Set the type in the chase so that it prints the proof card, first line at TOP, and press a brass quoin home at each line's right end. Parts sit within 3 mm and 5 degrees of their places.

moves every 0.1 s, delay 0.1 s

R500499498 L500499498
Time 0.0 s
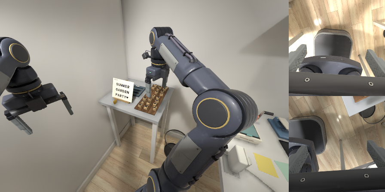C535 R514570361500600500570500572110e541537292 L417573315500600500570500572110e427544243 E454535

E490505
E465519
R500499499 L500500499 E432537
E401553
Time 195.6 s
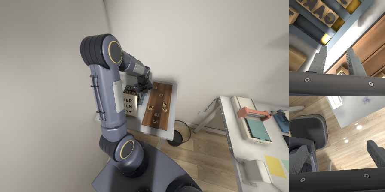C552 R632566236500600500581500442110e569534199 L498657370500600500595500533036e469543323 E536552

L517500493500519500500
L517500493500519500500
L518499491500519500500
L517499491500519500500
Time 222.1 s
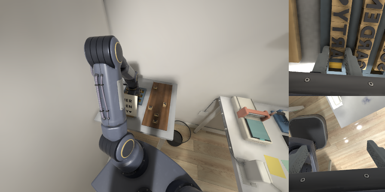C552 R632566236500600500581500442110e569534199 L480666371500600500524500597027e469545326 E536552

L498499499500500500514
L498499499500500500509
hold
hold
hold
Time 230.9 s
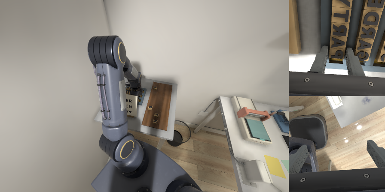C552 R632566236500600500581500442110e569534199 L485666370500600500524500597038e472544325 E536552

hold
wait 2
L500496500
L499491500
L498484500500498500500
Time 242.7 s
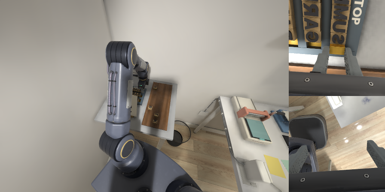C552 R633566236500600500581500442110e569534200 L497664391501600500524500597027e479553336 E536552

hold
L498508500
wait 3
L498508500
hold
L498509500
hold
L498510500
L499510500
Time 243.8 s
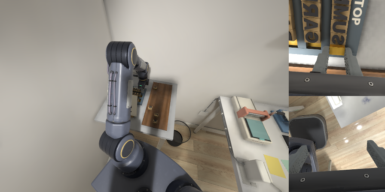C552 R633566236500600500581500442110e569534200 L497664392501600500524500597027e479553336 E536552

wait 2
L499508500
L498506500
L498504500
L499503500
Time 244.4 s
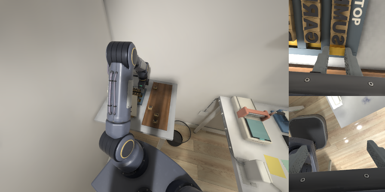C552 R633566236500600500581500442110e569534200 L497664392501600500524500597027e480553336 E536552

L499501499
L499500499
L498498499
L498497500
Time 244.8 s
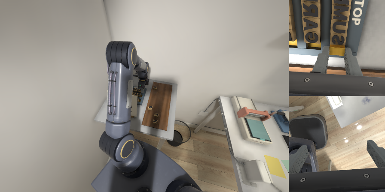C552 R633566236500600500581500442110e569534199 L497664391501600500524500597027e480553336 E536552

hold
hold
L498496500
hold
L499496499
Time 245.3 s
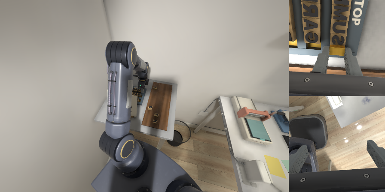C552 R632566235500600500581500442110e568534199 L496664391500600500524500597027e479553335 E536552

hold
hold
L499499499
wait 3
L500500499
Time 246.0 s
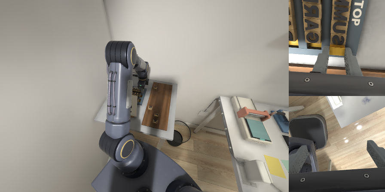C552 R632566236500600500581500442110e568534199 L496663391501600500524500597027e479552335 E536552

L501501499
L501502499
L500502499
L499502500
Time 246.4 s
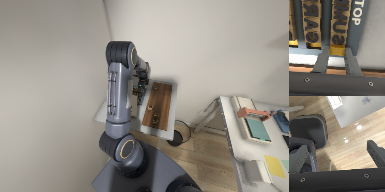C552 R632566236500600500581500442110e568534199 L497664391500600500524500597027e480553335 E536552

L499502500
L499503500
L499504500
hold
hold
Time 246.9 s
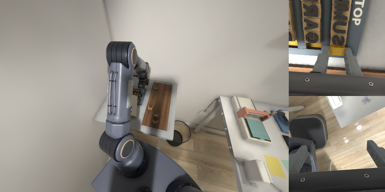C552 R633566236500600500581500442110e569534200 L497664391501600500524500597027e480553336 E536552

hold
L499503500
L499502500
L499501500
L499499500
L499498500
L499497500
hold
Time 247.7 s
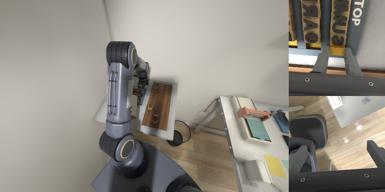C552 R633566236500600500581500442110e569534199 L497664391500600500524500597027e480553336 E536552

hold
hold
L500500499
L500501499
L500502499
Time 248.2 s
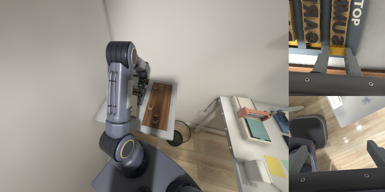C552 R632566236500600500581500442110e569534199 L496664391500600500524500597027e479553335 E536552

L499502499
L499503499
L499504499
L499505499
L499507499
L499508499
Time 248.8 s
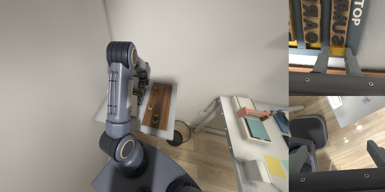C552 R632566236500600500581500442110e569534200 L497664391501600500524500597027e480553336 E536552

L500509499
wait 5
L499508499
L499506499
L499505499
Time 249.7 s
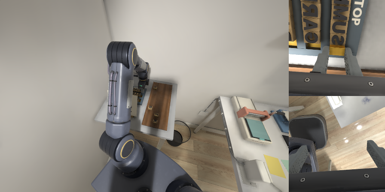C552 R633566236500600500581500442110e569534200 L497664392500600500524500597027e480553336 E536552

L499503499
L499502499
L499500499
L499499499
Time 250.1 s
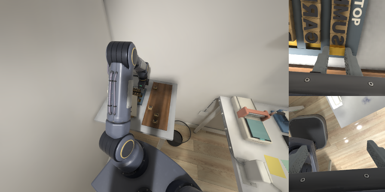C552 R633566236500600500581500442110e569534199 L497664391501600500524500597027e480553336 E536552

L499497499
hold
hold
hold
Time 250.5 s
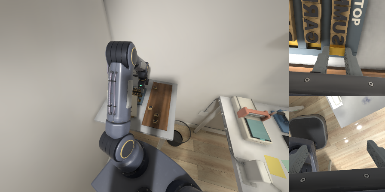C552 R632566236500600500581500442110e569534199 L496664391500600500524500597027e480553335 E536552

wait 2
L500501499
L500502499
L500504500
L500504500
L500506500
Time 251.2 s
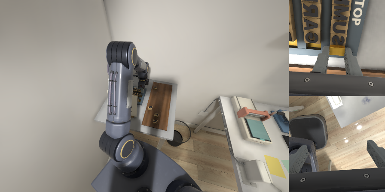C552 R632566236500600500581500442110e569534199 L497664391500600500524500597027e480553336 E536552

L500507500
hold
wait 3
L500505499
L500503499
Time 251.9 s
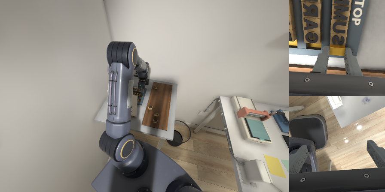C552 R633566236500600500581500442110e569534200 L497664392500600500524500597027e480553336 E536552

L500501499
L500500499
L500499499
hold
hold
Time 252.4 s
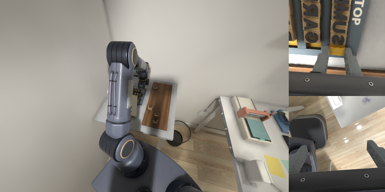C552 R632566236500600500581500442110e569534199 L497664391500600500524500597027e480553336 E536552

L499500499500500500515
L499500499500500500509
hold
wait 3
L500499500
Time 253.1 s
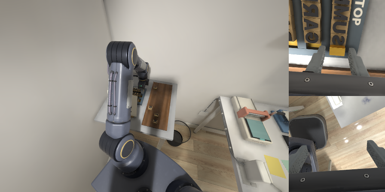C552 R632566236500600500581500442110e569534199 L497665391500600500524500597040e480553336 E536552

hold
hold
hold
L499496499
L499491500
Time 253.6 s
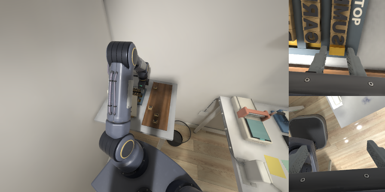C552 R632566236500600500581500442110e568534199 L497664391500600500524500597036e480553336 E536552

L495485502500498500500
L490482505500496500500
L481484510500493500500
L473489515500490500500
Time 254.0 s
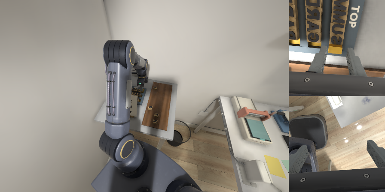C552 R632566236500600500581500442110e568534199 L494658393500600500520500598036e478551334 E536552

L468493519500488500500
L468496519500488500504
L469497519500488500500
L468497519500488500500
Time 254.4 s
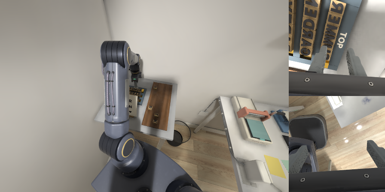C552 R632566236500600500581500442110e569534199 L479656402500600500501500600039e474554337 E536552

L468498518500488500500
L468500518501488501500
L469501518501488500500
L469501518500488500500
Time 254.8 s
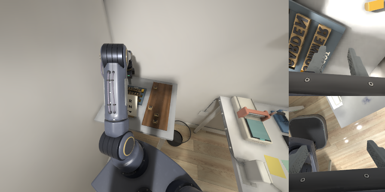C552 R632566236500600500581500442110e569534199 L468656409500600500486500599040e472557340 E536552

L469501518500488500500
L470502517500488500503
L471503516501488500500
L475504515501490500500
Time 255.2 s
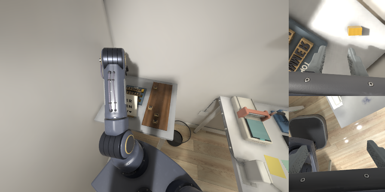C552 R632566236500600500581500442110e569534199 L455656416500600499468501595040e468564346 E536552

L480504512500492500500
L485505508500494500496
L491506504
L497505501
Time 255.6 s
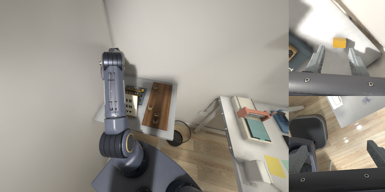C552 R632566236500600500581500442110e569534199 L447659421500600500458501591043e465571351 E536552

L500502500500500500505
hold
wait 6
L501499498
hold
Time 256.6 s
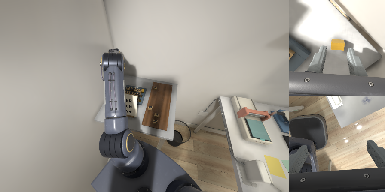C552 R632566236500600500581500442110e569534199 L447660421500600499458501591038e465572351 E536552

hold
hold
L500500500
L500502501
L499505501
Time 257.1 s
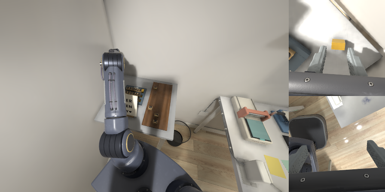C552 R632566236500600500581500442110e569534199 L447660421500600499458501591038e465572351 E536552

L499507501
L499508500
L500508500
L500507499
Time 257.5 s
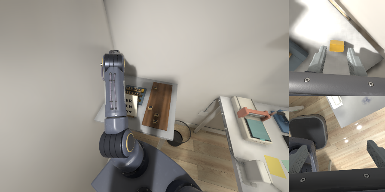C552 R632566236500600500581500442110e569534199 L447663422500600499458501591038e465574352 E536552

L500505499
L499503499
hold
hold
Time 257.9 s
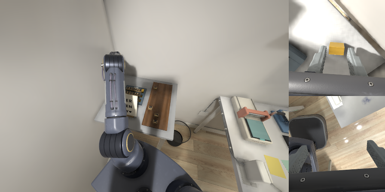C552 R632566236500600500581500442110e569534199 L447666422500600499458501591038e465575353 E536552

hold
L500498499501500500480
hold
hold
L500500499
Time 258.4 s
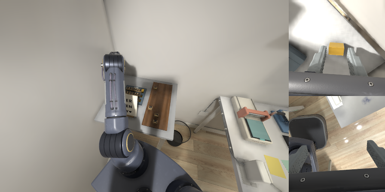C552 R632566236500600500581500442110e569534199 L447666422500600500458500591037e464575352 E536552

hold
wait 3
L500496499
L500491499
L499482499
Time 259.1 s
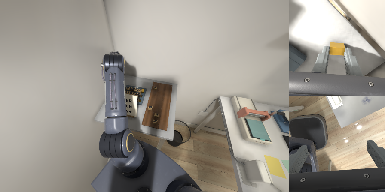C552 R632566236500600500581500442110e569534199 L447666422500600500458500591027e465575352 E536552

L500475498
L506473493500502500500
L513477487500505500500
L520485481500508500500
